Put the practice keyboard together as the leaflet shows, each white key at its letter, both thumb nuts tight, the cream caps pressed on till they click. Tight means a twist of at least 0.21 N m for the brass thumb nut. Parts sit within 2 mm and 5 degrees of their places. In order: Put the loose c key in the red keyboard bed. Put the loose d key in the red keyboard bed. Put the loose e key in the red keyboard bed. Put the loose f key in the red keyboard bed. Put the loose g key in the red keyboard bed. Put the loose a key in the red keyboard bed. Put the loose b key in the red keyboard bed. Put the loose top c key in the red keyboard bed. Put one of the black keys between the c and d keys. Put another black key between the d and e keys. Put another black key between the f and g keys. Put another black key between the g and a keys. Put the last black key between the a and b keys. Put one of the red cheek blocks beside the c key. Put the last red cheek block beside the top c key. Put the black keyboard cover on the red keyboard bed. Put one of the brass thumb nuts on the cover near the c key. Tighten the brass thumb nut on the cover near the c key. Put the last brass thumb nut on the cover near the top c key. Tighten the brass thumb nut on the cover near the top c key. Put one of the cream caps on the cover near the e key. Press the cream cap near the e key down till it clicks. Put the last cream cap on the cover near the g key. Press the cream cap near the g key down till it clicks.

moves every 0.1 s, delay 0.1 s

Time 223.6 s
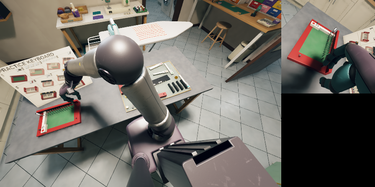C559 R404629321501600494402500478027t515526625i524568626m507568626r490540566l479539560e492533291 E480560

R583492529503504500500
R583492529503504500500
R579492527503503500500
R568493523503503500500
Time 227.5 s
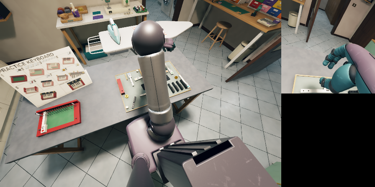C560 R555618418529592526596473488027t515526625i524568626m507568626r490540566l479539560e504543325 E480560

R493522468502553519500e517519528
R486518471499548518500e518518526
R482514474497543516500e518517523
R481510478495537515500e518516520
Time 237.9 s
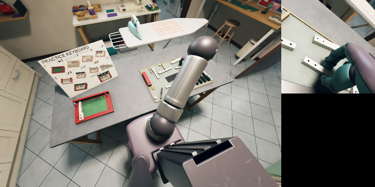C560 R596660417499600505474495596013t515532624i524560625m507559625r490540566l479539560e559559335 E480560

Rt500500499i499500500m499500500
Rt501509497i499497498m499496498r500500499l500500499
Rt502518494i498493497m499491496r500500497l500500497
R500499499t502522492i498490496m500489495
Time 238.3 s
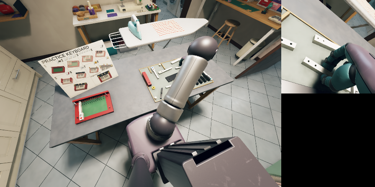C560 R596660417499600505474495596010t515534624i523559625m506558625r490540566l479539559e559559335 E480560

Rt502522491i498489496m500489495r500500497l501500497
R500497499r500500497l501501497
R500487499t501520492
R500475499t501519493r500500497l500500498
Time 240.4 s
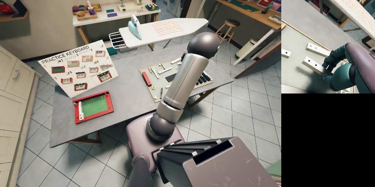C560 R596647417499600505474495596008t515534624i524558625m506558625r490543556l478542551e555554331 E480560

R493497495500502500500
R480496489499504500500e482485493
R462492480499508499500e469472483
R443490470499512499500e457461471
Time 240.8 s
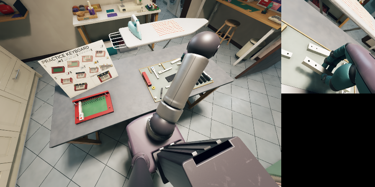C560 R594647415499600504476495597008t515534624i524557625m506557625r490543556l478542551e554552331 E480560

R430488463499515500500t501514496i498494498e451456460
R424487458499516500500e449458454
R422488457499517500500
R421489457499517500500t500513496m500493497
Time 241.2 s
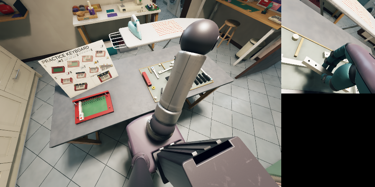C560 R571643404500600504493496600008t515534624i523558625m506557625r490543556l478542551e535536316 E480560

R428491460499515500500
R441492467499513500500t500512496i499494498
R453494473499510500500m499494497
R460496478499509500500t500511496i500495498e475493473
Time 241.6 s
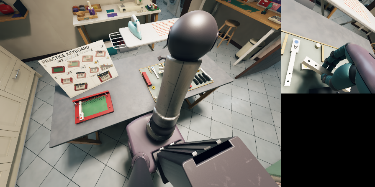C559 R548640392501600503510497599008t515534624i523558625m507558625r490543556l478542551e522529302 E480560

R463497479499508500500e475495476
R466497481499507500500e474497478
R468497483499507500500t501513496i499495498m500493497e472498480
R469498484499507500500t501515496i498494498e471500481
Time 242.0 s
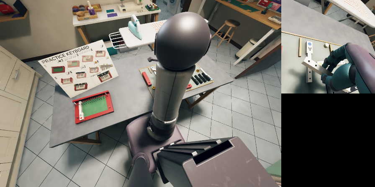C560 R537639386501600502518498598009t514534624i524557625m506557625r490543556l478542551e516528296 E480560

R469498484500507500500t501515495m500492496e470501481
R469498483500507500500e469502479
R467498482500507500500t501513496m500492497e467504477
R465497481499508500500e465506475
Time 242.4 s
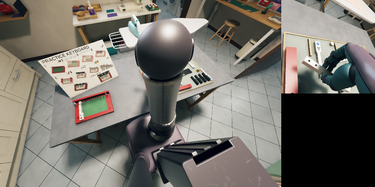C559 R526638381502600502527498596008t515534624i523558625m506557625r490543556l478542551e504529288 E480560

R464497481499508500500e465507473
R462497480500508500500t500512496i500494498m499493497e466509471
R453498475500510499500i500495499m499494497e463513463
R443498469500513499500t500511497e456519454
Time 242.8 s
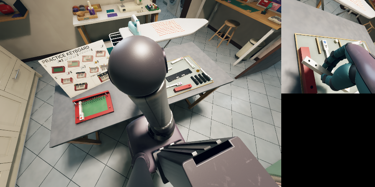C559 R515638376502600501534499594008t515534624i523558625m507557625r490543556l478542551e495530281 E480560

R432498463500515499500t500510497e451527446
R426498460500516500500t500509497i499496498m499494497e452533442
R423499458499517500500m499495497e457537444
R422499458499517500500t500509498i499497499m500495498e464538450
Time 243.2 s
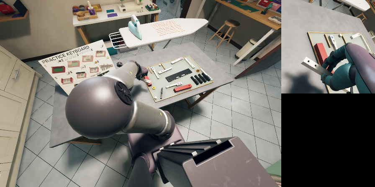C559 R495637365503600501548498587009t515534624i524557625m506557625r490543556l478542551e480538265 E480560

R421500458499517500500t501510497m500495498
R420500458499517500500t501513496i499495498m500494497
R420501457498517500500t501511496
R420501457498517500500t500511497m499493497
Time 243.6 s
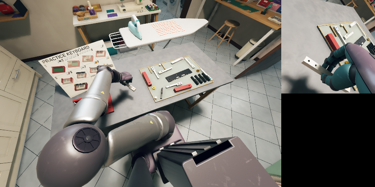C559 R466637351504600501566497575009t515534624i523558625m507557625r490543556l478542551e466554247 E480560

R421501457498517499500
R420500458498517499500t501514496i499494498m499492497
R420500458498517499500m500493497
R420501458498517500500t501513496
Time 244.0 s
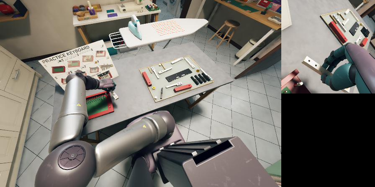C559 R443637339505600500578496562009t515534624i523557625m506557625r490543556l478542551e460562244 E480560

R421501458498517500500t501512496
R421501458498517500500i500495499m500494497
R428504462498516500500t500511497
R437510467498514500500e472536533
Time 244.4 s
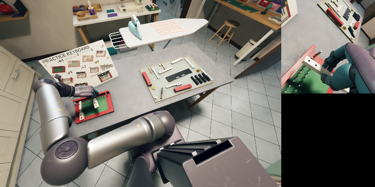C559 R416637325506600499589496546009t515534624i523557625m507557625r490543556l478542551e451573248 E480560

R456519477498510500500t500510497i499496498e478533526
R474527487t500509498i499497499m499495498
R490524494t500508498
R497515499
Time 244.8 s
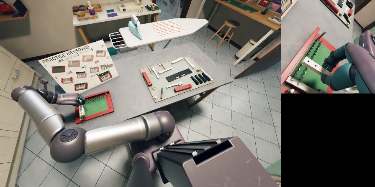C559 R399642316507600498594495534009t515533624i524557625m507557625r490543556l478542551e444584256 E480560

Ri499497499m500496498
R501501500t500507498i500498499
Rr500500501l501499501
Rt500506498
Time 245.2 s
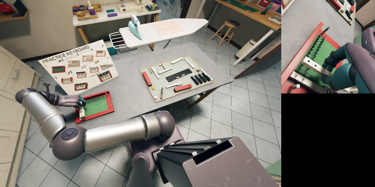C559 R398646316506600497594496534009t515533625i524558625m507557625r490543556l478542551e443585257 E480560

R501500500499500501500t501507498
R501504500498501502500t501508498i499497499
R502507501498501503500t501510497m499495498
R502508501498501503500i499496499r500500499
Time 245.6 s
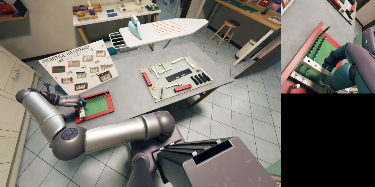C559 R398646316505600496594497534009t515533624i524557625m507557625r490543557l479541552e443585257 E480560

R502506500l500501499
R502505500m500494497
R501504500
R501503500
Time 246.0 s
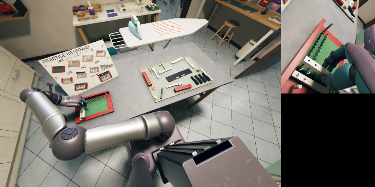C559 R398649316503600494595500533009t515534624i523558625m506557625r490543556l478542551e443585257 E480560

R501502500
hold
R501501500
hold
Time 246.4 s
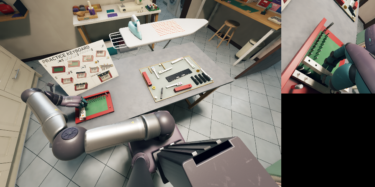C559 R398650316502600494594500533009t515533624i523557625m507557625r490543556l478542551e443585257 E480560

hold
hold
R501499499
hold
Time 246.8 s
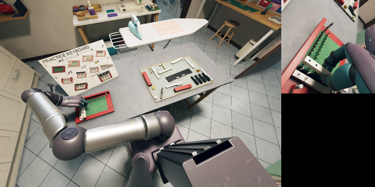C559 R398650316502600494594500533009t515533624i523557625m507557625r490543556l478542551e443585257 E480560

hold
R502499499
hold
R501499500
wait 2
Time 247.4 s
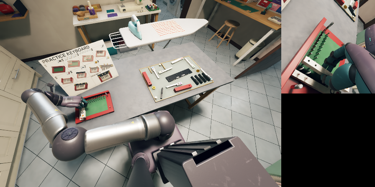C559 R398650316502600494594500533009t515533624i523557625m507557625r490543556l478542551e443585257 E480560

hold
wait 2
R502499500
R503499500
hold
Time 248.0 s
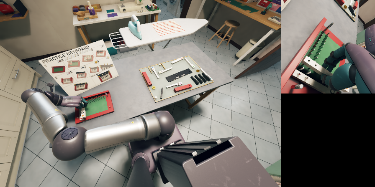C559 R398650316503600494594500533009t515533624i523557625m507557625r490543556l478542551e443585257 E480560

R502499500
hold
hold
R502502500
R502505500500499499500
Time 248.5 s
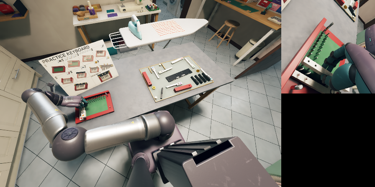C559 R399650316502600494594500533009t515533624i523557625m507557625r490543556l478542551e443585257 E480560

R502507500
R501507500500500499500
R501506500500502500500
R501505499
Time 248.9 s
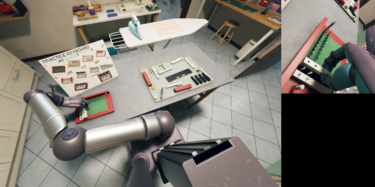C559 R399652316504600494594499533009t515533624i523557625m507557625r490543556l478542551e443587257 E480560

R501503499500502500500
Rt501507498i500498499m499496498
R499500499t500502500i500499500m500499500
R498499499t500499500i500501500m500501500
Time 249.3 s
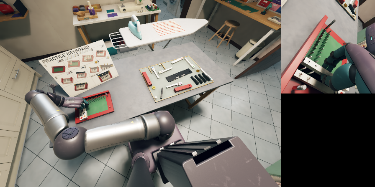C559 R399653316503600494595499531010t515533624i524557625m507557625r490543556l478542551e442587257 E480560

R498499499t500497500i500503500m500503500
R499498499
R500494499
R501490500t500501500
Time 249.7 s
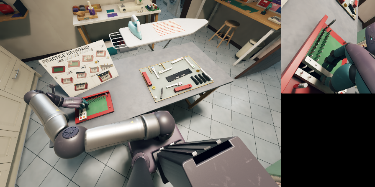C559 R398653316504600494595499531015t514530624i524560625m507560625r490543556l478542551e442588258 E480560

R501486500t500501500
R501485500i500501500m500502500r500499502l500499501
R497489502497500500500i500502500r500498504l501498505
R492495504494499499500r500499503l500499503
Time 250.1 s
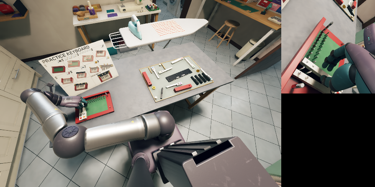C559 R397649316504600493595499531016t514531624i524561625m507562625r490542558l478541552e442585259 E480560

R488500507492499499500r500499506l500498505
R488502507491499499500l500499504
R492504505t501500500r500499505
R497508502r500500502
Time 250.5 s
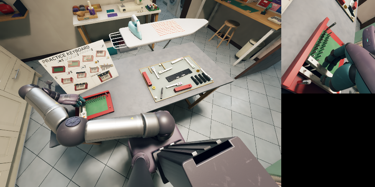C559 R394649318505599484595500532016t515531624i524562625m507562625r490540564l478539558e440588268 E480560

R500510500r500500502l501500501
R501510499499500500500
Rl500500501
R501503500l500500501
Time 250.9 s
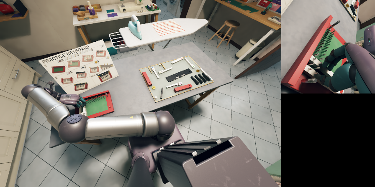C559 R393652318505598483595501532016t515531624i524562625m507562625r490540566l479539559e440589269 E480560

hold
hold
hold
R501485499i500501501
R503471500
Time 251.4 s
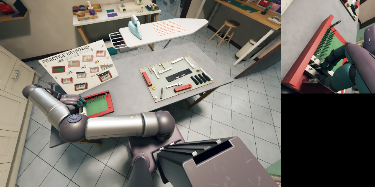C559 R393652318505598483595501532017t515531624i524562625m507562625r490540566l479539560e440589269 E480560

R513458505501497501500e510471496
R526456513501493502500t500495500i500505500m500506500
R546468524501487503500
R563482533501482503500
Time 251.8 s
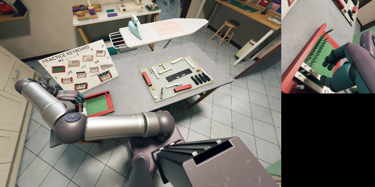C559 R400639322504599484592502538024t515527624i524566626m507567625r490540566l479539560e444578265 E480560

R575494539502479504500
R580498541503477504500e534457470
R581500542503477504500
R581500542503476503500
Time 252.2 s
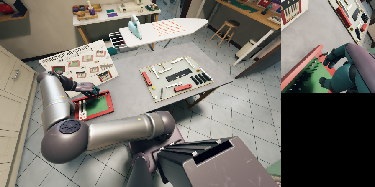C559 R421638333503599486582506557027t515526624i524568626m507568625r490540566l479539560e452566257 E480560

R581500543503476503500
R581500542503476503500
R580500542503477503500
R580501542503477503500
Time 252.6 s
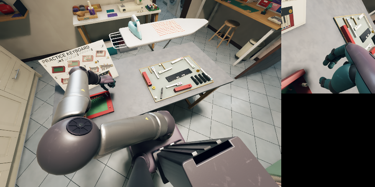C559 R450638348502599489561507579027t515526624i524568626m507568625r490540566l479539560e467549256 E480560

R580501543503477503500
R580501543504477503500
R580501542504477503500
R578501541504478503500
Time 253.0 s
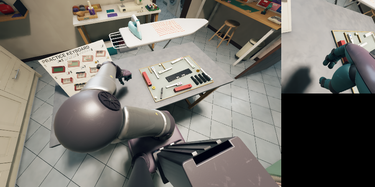C559 R472638361501600492541507591027t515526624i524568626m507568625r490540566l479539560e477540263 E480560

R569502536503480502500
R558502532503483502500e542482539
R550501527503485501500e536488534
R545501524503487501500e533491529
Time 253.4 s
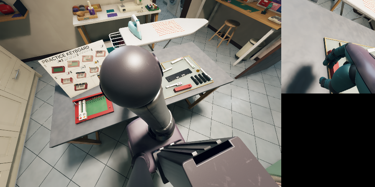C559 R496640373500600494518505598027t515526624i524568626m507568625r490540566l479539560e496530280 E480560

R540501521503489501500e532493526
R535501519502491501500e530496523
R532501517502491501500e528497521
R530500516502491501500
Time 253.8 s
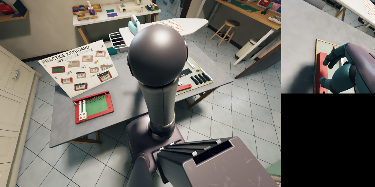C559 R507640379500600496507504600027t515526624i524568626m507568625r490540566l479539560e504528287 E480560

R531501516502491501500
R533501517502491500500e526500520
R535501518502490500500e523502521
R535502518502490500500e520503522
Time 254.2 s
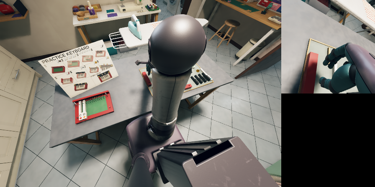C559 R518641385500600498496502600027t515526624i524568626m507568625r490540566l479539560e515528295 E480560

R536502518502489501500e519505524
R545504524502487501500e523508532
R559505532503483501500e530514542
R571507538503479501500
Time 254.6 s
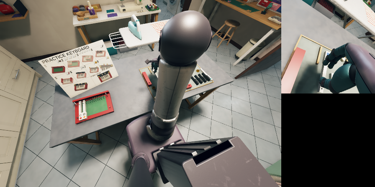C559 R529642391499600499484501599027t515526624i524568626m507568625r490540566l479539560e520529301 E480560

R577508541504478501500
R570508536504479501500
R557507529503483501500
R537504518502489501500
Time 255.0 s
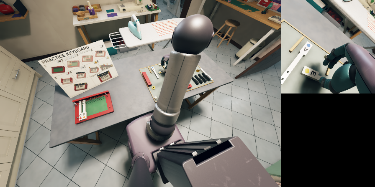C560 R553645403498600502461497592027t515526624i524568626m507568625r490540566l479539560e532537317 E480560

R520501509
R507500502501498500500
hold
R500500499
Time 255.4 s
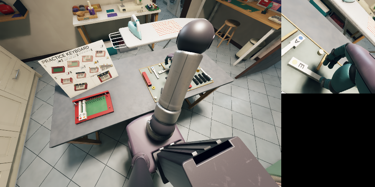C560 R560646407497600503454496589027t515526624i524568626m507568625r490540566l479539560e539542324 E480560

hold
R498501498t500502500i500498500
R493507493t500507499i500496499m499498500r500500498l500500499
R488514489501500499500t500501500i500499500r499500500l501500500
R489518489
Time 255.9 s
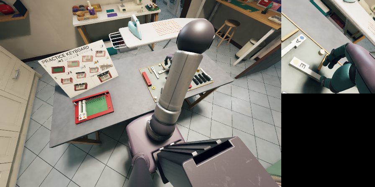C560 R559647406497600503454496589022t515530624i524565625m506567625r490540565l479539559e539542323 E480560

R493518493i500501500r500500501
R497517496
R499517498
R500516499
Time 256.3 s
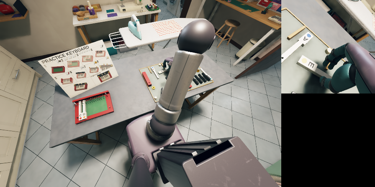C560 R556653404498600504454496589024t515527624i524566625m506566625r490540566l479539560e540542324 E480560

R500514498
R501510496
R503505494
R503501493
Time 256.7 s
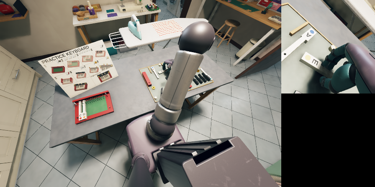C560 R557658403498600504454496589024t515527624i524566625m506566625r490540566l479539560e542544326 E480560

R503499494
hold
R501499498
hold
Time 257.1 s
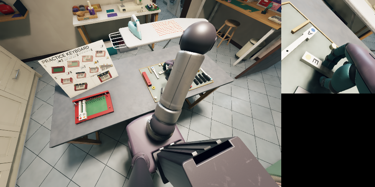C560 R558658402498600504454495589024t515527624i524566625m506566625r490540566l479539560e543544325 E480560

hold
hold
hold
R499499498
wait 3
R500486499
R501472500
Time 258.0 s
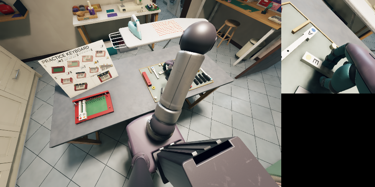C560 R557658402498600504454495589024t515527624i524566625m506566625r490540566l479539560e542543325 E480560

R507464505e487490491
R512467510499500501500e491496497
R512478509
hold
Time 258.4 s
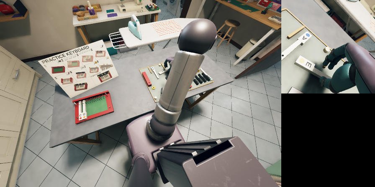C560 R560648404498600504454496589024t515527624i524566625m506566625r490540566l479539560e539541323 E480560

R503495501
hold
hold
hold
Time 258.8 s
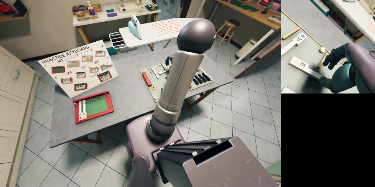C560 R561646405497600503454496589024t515527624i524566625m506566625r490540566l479539560e539541323 E480560

R501509499t500498500i500502500m500502500
R502518499501499499500
R502525499
R501525499
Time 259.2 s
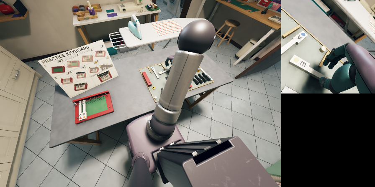C560 R561650405498600504454496588028t515525624i524568625m506568625r490540566l479539560e541543325 E480560

R500523499
R500522498
R501517497
R501512496t500506500i500494500m500495500
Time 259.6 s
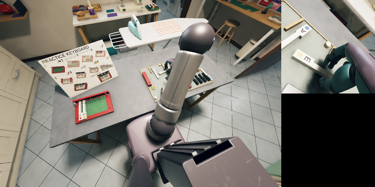C560 R561657405498600504453496588028t515525624i524568625m506568625r490540566l479539560e543545327 E480560

R499506499i500490500m500490500
R498503502t500506500i500495500m500493500
R498501503t500505500i500495500m500495500
Rt500504500m500498500
